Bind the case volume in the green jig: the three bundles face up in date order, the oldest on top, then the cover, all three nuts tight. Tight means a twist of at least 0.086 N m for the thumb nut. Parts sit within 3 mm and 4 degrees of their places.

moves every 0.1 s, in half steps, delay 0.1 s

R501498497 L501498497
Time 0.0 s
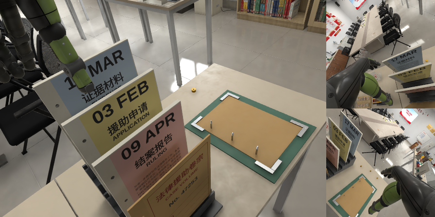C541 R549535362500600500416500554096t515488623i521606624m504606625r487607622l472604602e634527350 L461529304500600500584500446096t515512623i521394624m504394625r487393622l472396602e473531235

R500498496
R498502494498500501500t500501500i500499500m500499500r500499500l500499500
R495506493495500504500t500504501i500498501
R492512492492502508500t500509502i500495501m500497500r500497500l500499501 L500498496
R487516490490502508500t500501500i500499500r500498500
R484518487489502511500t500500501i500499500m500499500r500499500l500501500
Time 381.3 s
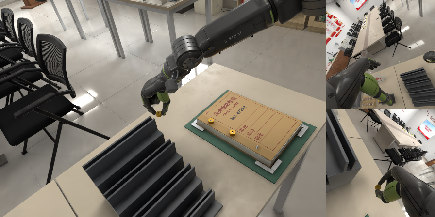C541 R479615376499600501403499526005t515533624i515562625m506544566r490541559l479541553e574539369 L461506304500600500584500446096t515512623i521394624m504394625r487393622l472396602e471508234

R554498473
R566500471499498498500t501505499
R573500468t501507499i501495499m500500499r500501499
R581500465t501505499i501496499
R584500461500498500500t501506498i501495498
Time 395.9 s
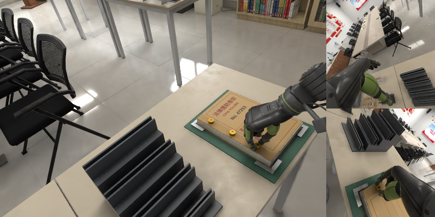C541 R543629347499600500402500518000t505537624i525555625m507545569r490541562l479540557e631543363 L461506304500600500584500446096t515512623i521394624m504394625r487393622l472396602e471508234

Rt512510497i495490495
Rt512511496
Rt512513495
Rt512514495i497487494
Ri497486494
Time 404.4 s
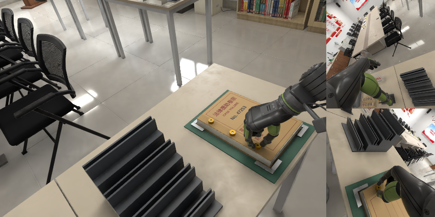C541 R543629347499600500402500518003t513533624i518559625m507545569r490541562l479540557e631543363 L461506304500600500584500446096t515512623i521394624m504394625r487393622l472396602e471508234

Rt502498499i498503500
Rt502496500i499505500
Rt499497500
Rt494498500i505502500
Rt488502500i510498500
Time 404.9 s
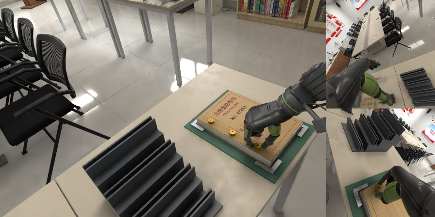C541 R543629347500600500402500518010t516529624i516564626m507545569r490541562l479540557e631543363 L461506304500600500584500446096t515512623i521394624m504394625r487393622l472396602e471508234

Rt487505500i512494500
Rt492507500i508493500
Rt501510499i501491498
Rt509513498i495487496
Rt511514497i493485495
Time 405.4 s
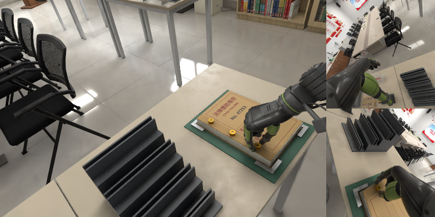C541 R543629347500600500402500518000t503536624i528557625m507545569r490541562l479540557e631543363 L461506304500600500584500446096t515512623i521394624m504394625r487393622l472396602e471508234

Rt512509499i495490497
Rt512509498
Rt512510497i496490495
Rt512511496i495489495
Rt512512495i495489494
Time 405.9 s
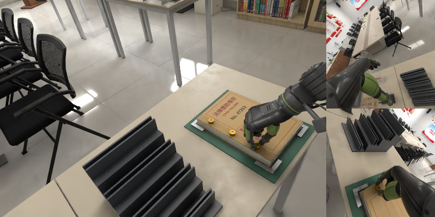C541 R543629347499600500402499518000t507536624i524555626m507545569r490541562l479540557e631543363 L461506304500600500584500446096t515512623i521394624m504394625r487393622l472396602e471508234

Rt512514495
Ri497486494
Rt510516495
Rt509516494i500485495
Rt503499499i500502500
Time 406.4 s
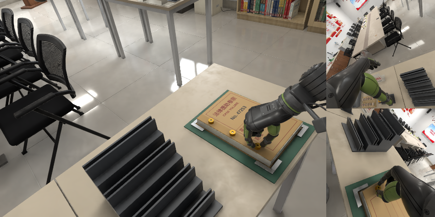C541 R543629347499600500402500518004t514533624i516559625m507545569r490541562l479540557e631543363 L461506304500600500584500446096t515512623i521394624m504394625r487393622l472396602e471508234

Rt501496499i499504500
Rt500495500i500505500
Rt496497500i503503500
Rt490500500i508500500
Rt487505500i512496500
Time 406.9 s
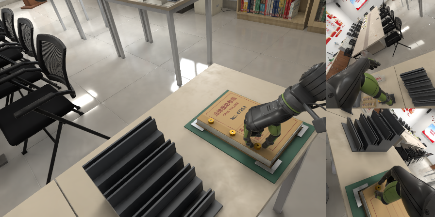C541 R543629347500600500402500518011t514528624i517564626m507545569r490541562l479540557e631543363 L461506304500600500584500446096t515512623i521394624m504394625r487393622l472396602e471508234

Rt488506500i510494500
Rt497509500i504492499
Rt506512499i497488497
Rt511515497i493485495
Rt513509498i494489496
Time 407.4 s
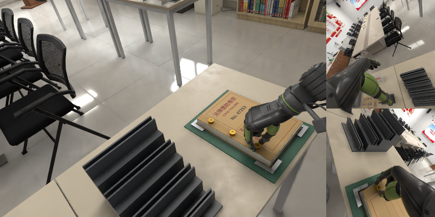C541 R543629347500600500402500518000t504537624i527555625m507545569r490541562l479540557e631543363 L461506304500600500584500446096t515512623i521394624m504394625r487393622l472396602e471508234

hold
Rt512509498i496490496
Rt512511497
Rt512512496i496489495
R501500497t513513495i496488494
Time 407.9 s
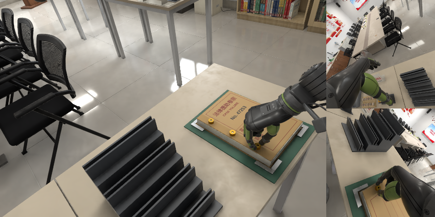C541 R543629347499600500402500518000t507535624i523556626m507545569r490541562l479540557e631543363 L461506304500600500584500446096t515512623i521394624m504394625r487393622l472396602e471508234

Rt512514494i496487494
hold
Rt509516494
R501498497t503500500i498501500
Rt502497500i498504500
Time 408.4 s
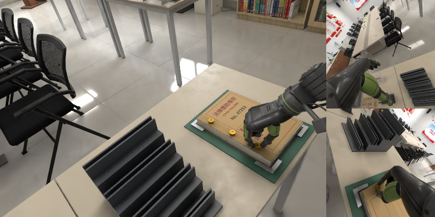C541 R543629347499600500402499518004t515532624i517559625m507545569r490541562l479540557e631543363 L461506304500600500584500446096t515512623i521394624m504394625r487393622l472396602e471508234

Rt502496500i499505500
Rt499497500i502503500
Rt493499500i507501500
Rt488503500i511497500
Rt487506500i511495500
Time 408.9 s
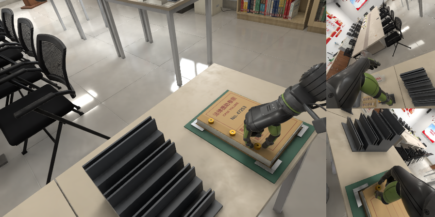C541 R543629347500600500402500518010t512529624i520563625m507545569r490541562l479540557e631543363 L461506304500600500584500446096t515512623i521394624m504394625r487393622l472396602e471508234

Rt493508500i506493500
Rt502510499i499490498
Rt510514498i494486496
Rt511514497i493486495
Rt512509498i495490496
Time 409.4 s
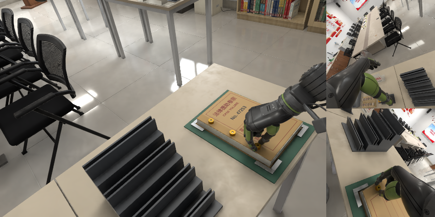C541 R543629347500600500402500518000t505537624i526555625m507545569r490541562l479540557e631543363 L461506304500600500584500446096t515512623i521394624m504394625r487393622l472396602e471508234

hold
Rt513510497i496490496
Rt513511496i496489495
Rt513513495i496488494
Ri496487494
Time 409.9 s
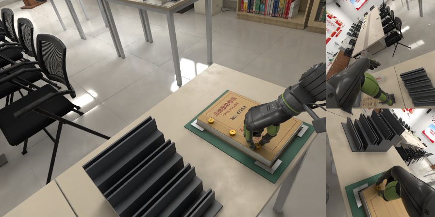C541 R543629347499600500402499518001t508535624i523556626m507545569r490541562l479540557e631543363 L461506304500600500584500446096t515512623i521394624m504394625r487393622l472396602e471508234

Rt511515494
Rt510516494
hold
Rt502499500i499503500
Rt501496500i499505500
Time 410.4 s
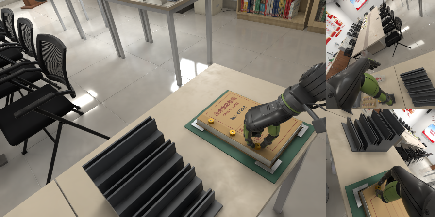C541 R543629347499600500402499518004t516533624i516559625m507545569r490541562l479540557e631543363 L461506304500600500584500446096t515512623i521394624m504394625r487393622l472396602e471508234

Rt499496500i499505500
Rt495497500i504502500
Rt489501500i509499500
Rt487505500i512495500
Rt491507500i509494500
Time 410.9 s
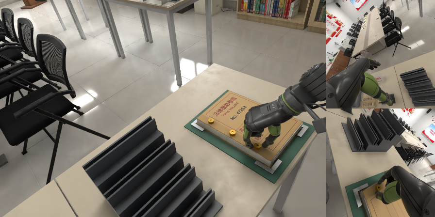C541 R543629347500600500402500518009t509529624i522563626m507545569r490541562l479540557e631543363 L461506304500600500584500446096t515512623i521394624m504394625r487393622l472396602e471508234

Rt499509499i502492499
Rt507512498i496488497
Rt511514497i493485495
Rt513509498i495490496
Rt512509498i495490496
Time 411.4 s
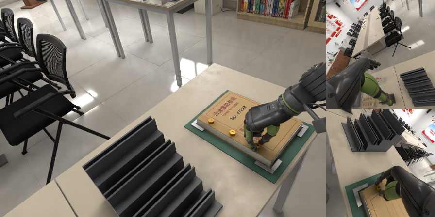C541 R543629347499600500402500518000t505537624i525555625m507545569r490541562l479540557e631543363 L461506304500600500584500446096t515512623i521394624m504394625r487393622l472396602e471508234

Rt512510497
Ri496489495
Rt512513496i496489495
Rt512514495i496488494
Ri496487494
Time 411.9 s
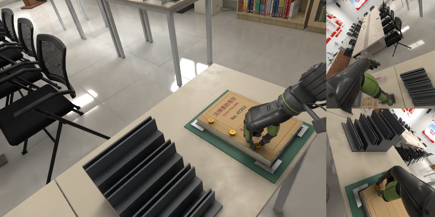C541 R543629347499600500402499518001t508534624i522557626m507545569r490541562l479540557e631543363 L461506304500600500584500446096t515512623i521394624m504394625r487393622l472396602e471508234

Rt511515494
Ri499485495
Rt504499499i498501500
Rt502497500i498504500
Rt501496500i499505500
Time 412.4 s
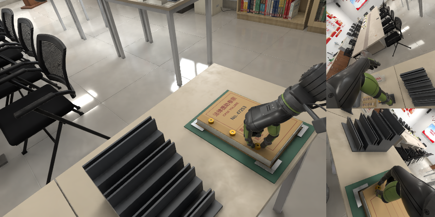C541 R543629347499600500402499518006t516532624i516560626m507545569r490541562l479540557e631543363 L461506304500600500584500446096t515512623i521394624m504394625r487393622l472396602e471508234

Rt497497500i502503500
Rt491500500i507501500
Rt487504500i511497500
Rt488506500i511494500
Rt495508499i505493499
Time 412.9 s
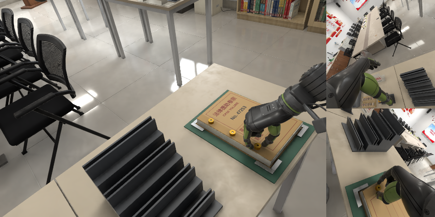C541 R543629347500600500402500518007t506531624i524562626m507545569r490541562l479540557e631543363 L461506304500600500584500446096t515512623i521394624m504394625r487393622l472396602e471508234

Rt504511499i498489498
Rt511514498i494486496
Rt513510499
hold
Rt512509498i495490496
